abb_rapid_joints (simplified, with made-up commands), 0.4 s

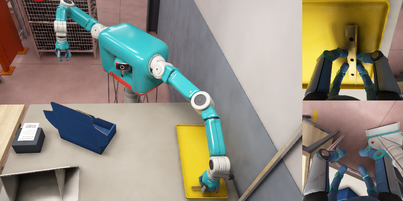R joints 40 102 -23 142 103 -85 -62, 296 -354 173, 13 0 -99, -49 87 -7, 39, tips 0 -26 123, 27 0 123, 0 26 123, -26 0 123. L joints 34 94 -67 42 -57 71 43, 272 806 21, 0 -2 -100, -1 100 -2, 23, tips 0 16 122, 21 0 123, 0 -20 123, -17 0 122. Torso joints 441. Base. Camera 858 901 1061, -55 -46 -70, -69 72 7
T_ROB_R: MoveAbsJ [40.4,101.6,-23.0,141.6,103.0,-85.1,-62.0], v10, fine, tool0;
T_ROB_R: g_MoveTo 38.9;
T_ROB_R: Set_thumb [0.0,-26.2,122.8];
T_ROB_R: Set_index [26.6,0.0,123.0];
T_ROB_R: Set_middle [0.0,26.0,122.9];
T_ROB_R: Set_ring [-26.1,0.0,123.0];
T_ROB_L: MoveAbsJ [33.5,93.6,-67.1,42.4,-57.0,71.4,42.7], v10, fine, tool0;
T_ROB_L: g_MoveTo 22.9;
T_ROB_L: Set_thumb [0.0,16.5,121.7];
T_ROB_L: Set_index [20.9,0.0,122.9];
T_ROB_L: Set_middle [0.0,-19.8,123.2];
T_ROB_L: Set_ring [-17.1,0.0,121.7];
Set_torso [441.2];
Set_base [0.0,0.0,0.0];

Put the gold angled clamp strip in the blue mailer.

T_ROB_R: MoveAbsJ [40.4,101.7,-23.0,141.6,103.0,-85.0,-62.1], v10, fine, tool0;
T_ROB_R: g_MoveTo 39.0;
T_ROB_R: Set_thumb [0.0,-26.3,122.8];
T_ROB_R: Set_index [25.9,0.0,122.9];
T_ROB_R: Set_middle [0.0,26.2,122.9];
T_ROB_R: Set_ring [-26.1,0.0,122.9];
T_ROB_L: MoveAbsJ [37.3,104.9,-64.9,56.4,-59.3,75.7,49.5], v300, fine, tool0;
T_ROB_L: g_MoveTo 8.2;
T_ROB_L: Set_thumb [0.0,5.5,116.5];
T_ROB_L: Set_index [0.8,-1.0,112.0];
T_ROB_L: Set_middle [1.0,2.2,111.3];
T_ROB_L: Set_ring [-1.1,-1.0,114.6];
Set_base [0.2,0.0,0.0];
